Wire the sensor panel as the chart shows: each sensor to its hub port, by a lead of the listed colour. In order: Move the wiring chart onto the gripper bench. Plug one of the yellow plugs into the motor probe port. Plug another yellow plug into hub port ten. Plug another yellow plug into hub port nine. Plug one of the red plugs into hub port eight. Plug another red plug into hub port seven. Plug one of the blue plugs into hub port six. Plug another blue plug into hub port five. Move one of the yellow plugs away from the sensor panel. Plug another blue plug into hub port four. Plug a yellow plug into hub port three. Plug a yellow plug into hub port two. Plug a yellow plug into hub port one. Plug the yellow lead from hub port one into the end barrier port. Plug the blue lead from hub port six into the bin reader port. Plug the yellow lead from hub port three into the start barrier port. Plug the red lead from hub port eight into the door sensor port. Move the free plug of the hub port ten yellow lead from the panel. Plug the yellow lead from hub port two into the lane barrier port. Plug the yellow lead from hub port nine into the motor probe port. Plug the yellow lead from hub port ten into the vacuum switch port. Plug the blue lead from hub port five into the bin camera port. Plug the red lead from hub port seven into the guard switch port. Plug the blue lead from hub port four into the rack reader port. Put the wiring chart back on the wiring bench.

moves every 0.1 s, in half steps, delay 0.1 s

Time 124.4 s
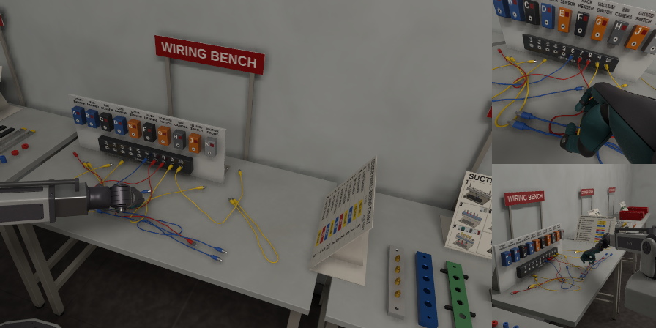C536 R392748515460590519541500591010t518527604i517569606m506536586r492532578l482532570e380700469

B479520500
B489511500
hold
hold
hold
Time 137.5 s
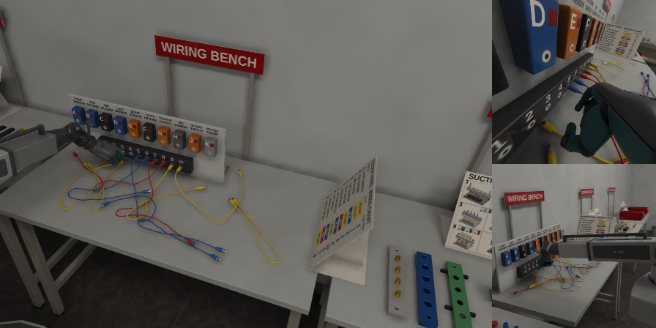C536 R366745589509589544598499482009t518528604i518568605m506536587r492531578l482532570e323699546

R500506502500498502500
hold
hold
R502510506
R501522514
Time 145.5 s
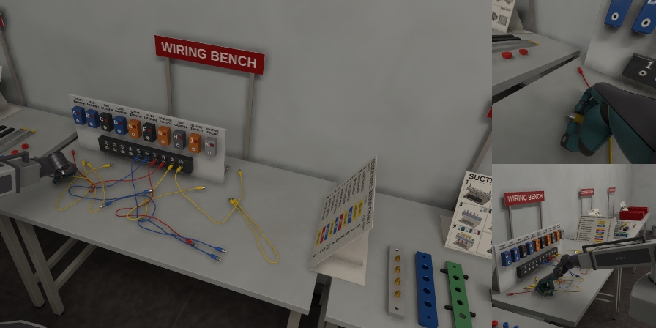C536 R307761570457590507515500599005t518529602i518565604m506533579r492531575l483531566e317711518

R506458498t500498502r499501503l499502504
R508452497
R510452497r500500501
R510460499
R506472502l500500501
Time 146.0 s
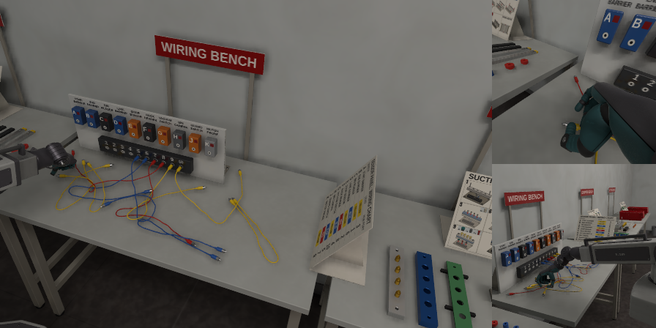C536 R309749569457590507515500599009t518528604i517568605m506536586r491531578l482533569e318702517

hold
R502498500
Rl500500501
hold
hold
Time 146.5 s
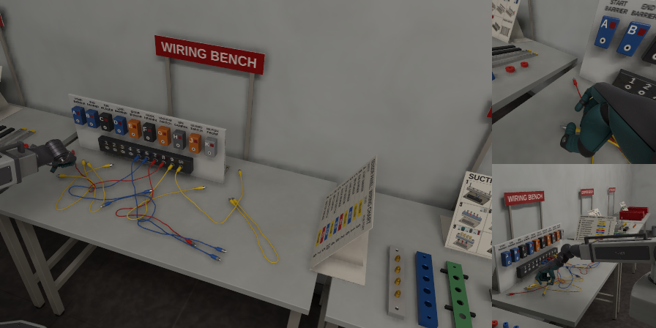C536 R309747569456590507515500599010t518527604i517568605m506536586r492531578l482533570e318699517

B503496500
B511486500
B520475500
B528465499
B533458499
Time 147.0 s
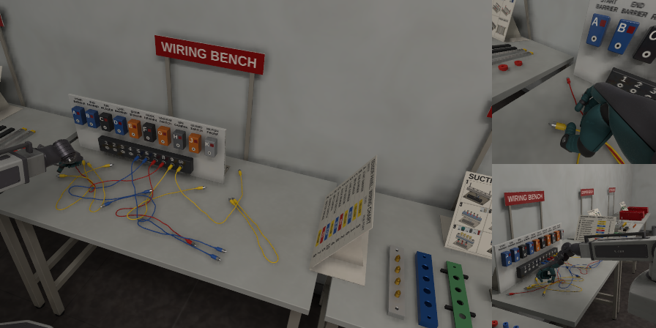C536 R319747570457590507515500599010t518527604i517568605m506536587r492531578l482533570e326699517

B536456499
B534458499
B529464500
B522472500
B513484500
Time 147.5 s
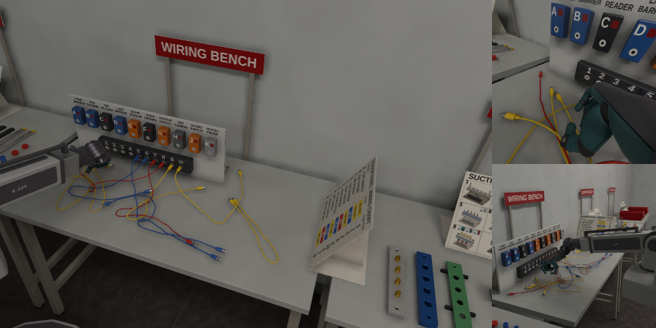C536 R347747572456590507515500599010t518527604i517568605m506536587r492531578l482533570e353699519

hold
hold
hold
hold
hold
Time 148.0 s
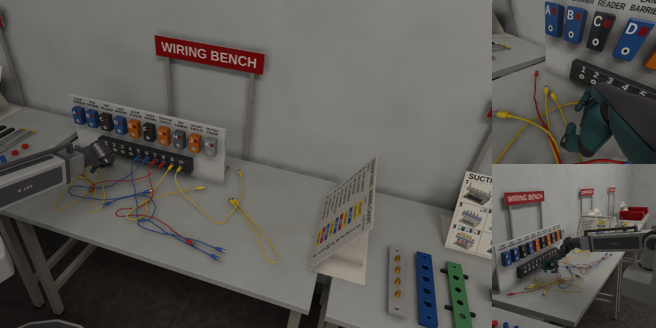C536 R349747572457590507515500599010t518527604i517568605m506536587r492531578l482533570e359699519

R515498491496508500500
R533496481492516499500
R554492468488528499500
R573488454482540499500
R593488439478554500500
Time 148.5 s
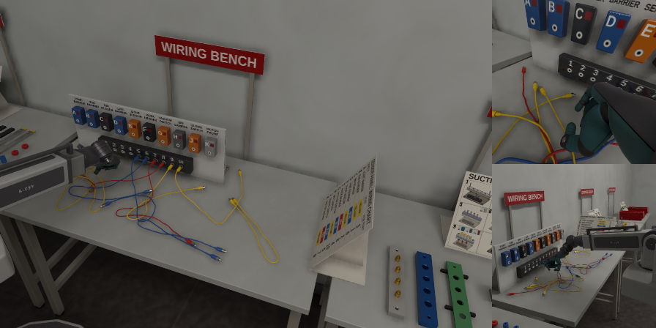C536 R358746567458590507530507595010t518528604i517568605m506536587r492531578l482533570e360697516

R609488427476564500500
R618490423476572502500
R622494422478576502500
R618498421480578502500
R612498419482580501500
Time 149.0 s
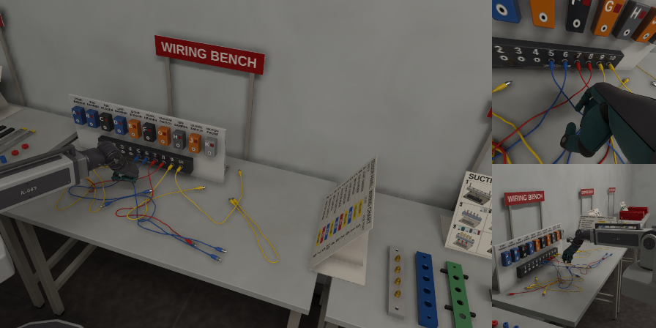C536 R388743548462591515579524556010t518528604i517568605m506536587r492531578l482533570e369690504

R612498421486580501500
R613496427488582499500
R607498427488582497500
R599500428490582497500
R599502426492582497500
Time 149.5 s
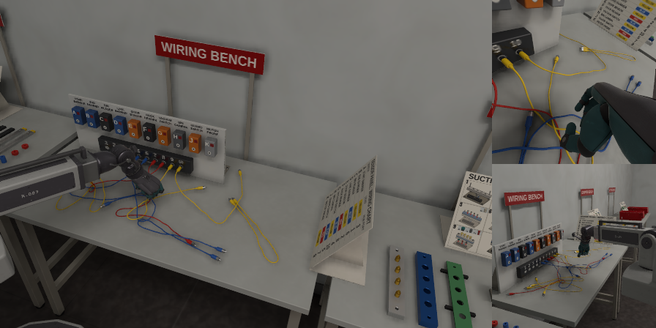C536 R417743528477593528595528486010t518528604i517568605m506536587r492531578l482533570e382687498

R599504426492582495500
R599504426491582491500
R599502426491582489500
R597504428491580487500
R599506428489582485500
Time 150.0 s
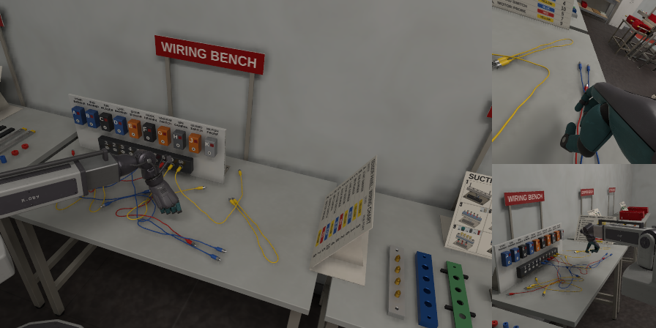C536 R444743508506595530560521423010t518528604i517568605m506536587r492531578l482533570e399688497

R595510432489580485500
R591512435487580483500
R585516435484576481500
R579518438482570481500
R568516447485558485500
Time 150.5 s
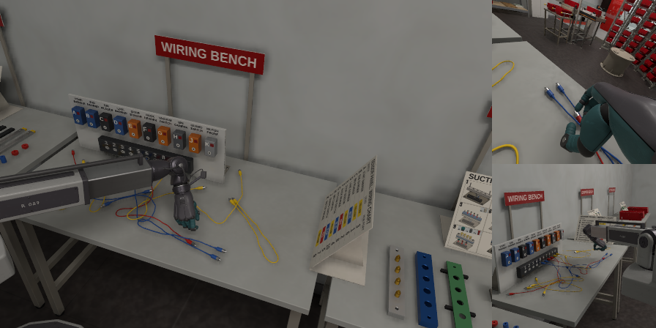C536 R469746489534594505497507400010t518528604i517568605m506536587r492531578l482533570e425695501

R553512458487546487500
R534506469489532491500
R521502480492522495500
R509500491496510496500
hold
